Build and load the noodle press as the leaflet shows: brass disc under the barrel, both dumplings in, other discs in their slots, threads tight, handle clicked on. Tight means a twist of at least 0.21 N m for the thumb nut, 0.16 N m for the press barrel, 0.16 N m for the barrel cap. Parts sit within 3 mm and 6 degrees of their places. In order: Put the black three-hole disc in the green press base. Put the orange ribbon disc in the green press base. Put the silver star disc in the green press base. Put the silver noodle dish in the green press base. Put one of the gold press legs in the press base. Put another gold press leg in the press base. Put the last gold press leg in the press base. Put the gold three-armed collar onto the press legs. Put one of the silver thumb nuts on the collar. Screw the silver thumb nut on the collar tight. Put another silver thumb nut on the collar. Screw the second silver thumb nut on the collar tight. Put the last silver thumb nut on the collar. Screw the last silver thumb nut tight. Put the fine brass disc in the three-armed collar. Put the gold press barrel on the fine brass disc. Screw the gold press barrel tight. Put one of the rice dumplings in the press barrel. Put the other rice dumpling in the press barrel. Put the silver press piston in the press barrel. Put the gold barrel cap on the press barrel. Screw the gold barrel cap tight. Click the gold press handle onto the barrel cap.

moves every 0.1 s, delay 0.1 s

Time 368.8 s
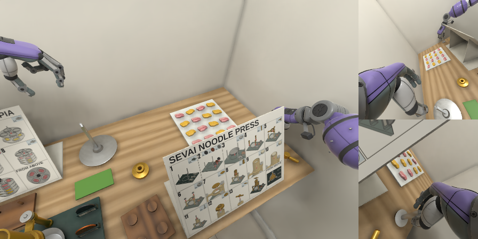C548 R606633358520597517436500577021t515528625i524565626m506565626r490540565e607572261 L414562334500600500424500435052t515487625i524420625m506420625r490460566e381526249 E500548

hold
Rt500499500i500501500m500502500
Rt500495500i500505500m500505500
R500499500
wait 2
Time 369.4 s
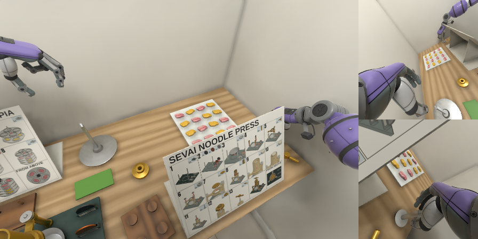C548 R606633358520597517436500577030t514524625i524569626m506569626r490540566e607571261 L414562334500600500424500435052t515487625i524420625m506420625r490460566e381526249 E500548

hold
R500499500
R501491499
R501482499
R501474499
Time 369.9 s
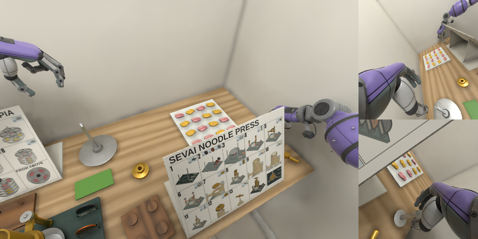C548 R606629357520597517436500577032t514523625i524570626m506570626r490540566e609570260 L414562334500600500424500435052t515487625i524420625m506420625r490460566e381526249 E500548

R502470500
R502474500
R501482500
R500492500
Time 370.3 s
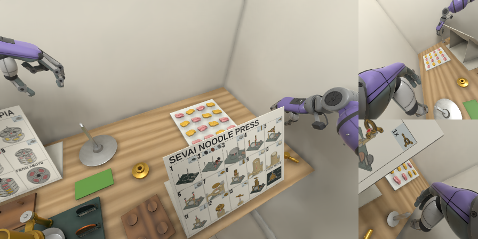C548 R607618357520597517436500577032t514523625i524570626m506570626r490540566e612566259 L414562334500600500424500435052t515487625i524420625m506420625r490460566e381526249 E500548

R500497500
hold
hold
R499500499503492496500
R498500499506486493500
